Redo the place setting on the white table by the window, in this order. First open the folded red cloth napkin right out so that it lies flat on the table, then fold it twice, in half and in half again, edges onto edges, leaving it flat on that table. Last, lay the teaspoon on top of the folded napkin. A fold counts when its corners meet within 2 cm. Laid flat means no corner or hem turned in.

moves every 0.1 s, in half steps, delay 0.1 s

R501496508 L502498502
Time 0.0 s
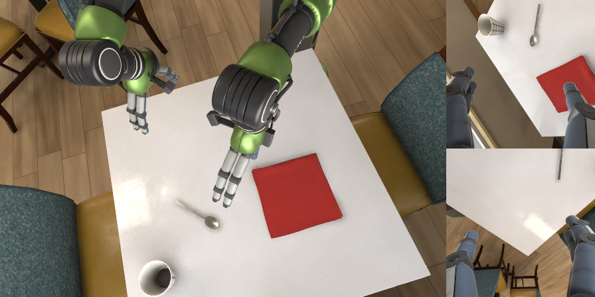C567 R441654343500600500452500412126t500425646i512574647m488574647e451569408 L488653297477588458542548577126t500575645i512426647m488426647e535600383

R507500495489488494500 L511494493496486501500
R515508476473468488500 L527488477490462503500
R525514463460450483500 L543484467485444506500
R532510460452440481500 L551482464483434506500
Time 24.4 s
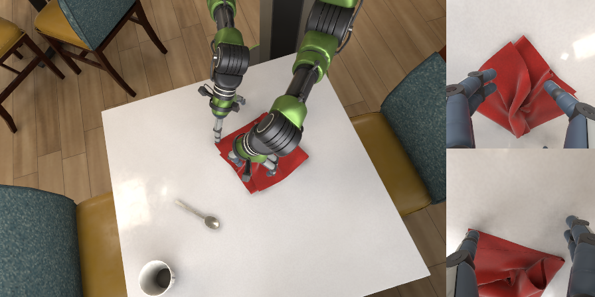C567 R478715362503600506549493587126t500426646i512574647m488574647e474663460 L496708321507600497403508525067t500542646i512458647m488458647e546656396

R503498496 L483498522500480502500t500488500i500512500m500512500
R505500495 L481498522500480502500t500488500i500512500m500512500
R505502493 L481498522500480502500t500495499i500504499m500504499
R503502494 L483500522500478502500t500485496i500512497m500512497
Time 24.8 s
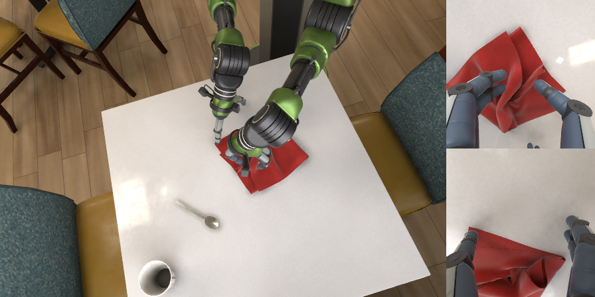C567 R478715361503600506549493587126t500425646i512574647m488574647e474663458 L492708325506600498401507511037t500527645i512473647m488473647e546658400

R503502496 L483500522500478502500t500498500i500502500m500502500
L481500524500480502500t500490498i500508499m500508499
R500502500 L481500522500480502500t500504502i500498501m500499501
R500502502 L483504522500480502500
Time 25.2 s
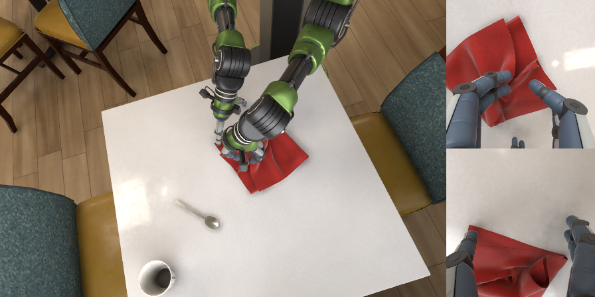C567 R479716360503600506549493587126t500425646i512574647m488574647e474662458 L489708328505600499400505498023t500519644i512479646m488479646e546660404

R500504502 L483504522500480502500i500497501
R500504502 L483506522500480502500
R500506502 L483506522500480502500
R500506502 L483506522500480502500t500501500
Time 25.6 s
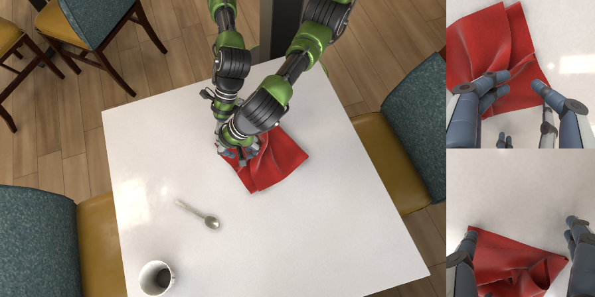C567 R479717360503600506549493587126t500425646i512574647m488574647e474662458 L486709331505600499401505487031t500524646i512476646m488477646e546661407

R500506502 L481506522500478502500
R499508504 L483508522502478502500
R499510504 L483510522502480502500
R499510504 L483510520500482502500
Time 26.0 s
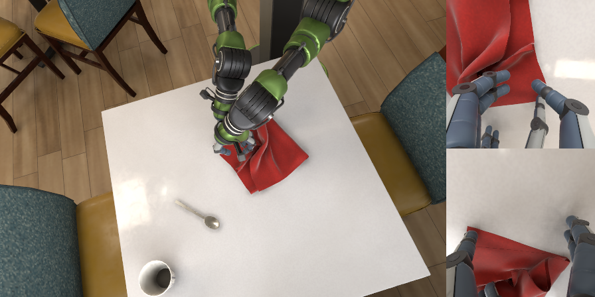C567 R479717360503600505549494587126t500425645i512574647m488574647e474662458 L483710335503600500403503474032t500525646i512476646m488477646e547662410

R500510502 L488506515500486502500
hold
L498500502
R499508504
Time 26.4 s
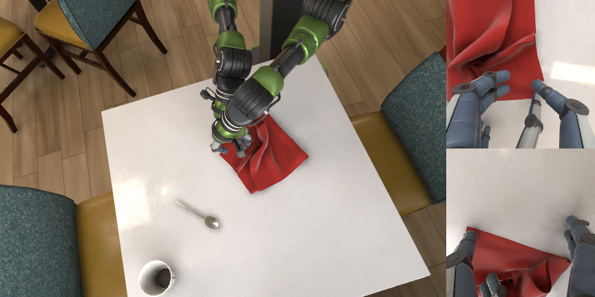C567 R479717360502600504549495587126t500424645i512574647m488574647e474662458 L481712337502600501406502467032t500525646i512476646m488477646e547663412

hold
L500502502
L499520504500502500500
Rt500502501 L499538506500504498500
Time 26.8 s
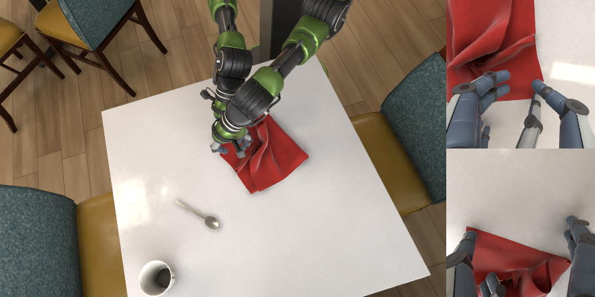C567 R479718360502600504549495587126t500424645i512574647m488574647e474663458 L481713337502600501406502467032t500525646i512476646m488477646e547663412

L499542504
L500530502
L500516502
hold
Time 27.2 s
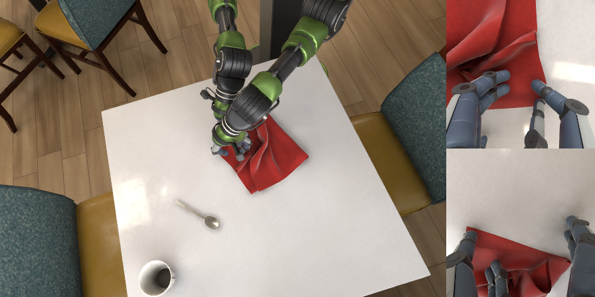C567 R479718360502600504549495587126t500424645i512574647m488574647e474662458 L480718337503600501405503469030t500524645i512476646m488477646e547663412

Rt500503501
Lt500502501
hold
Lt500498501i500504500m500503500
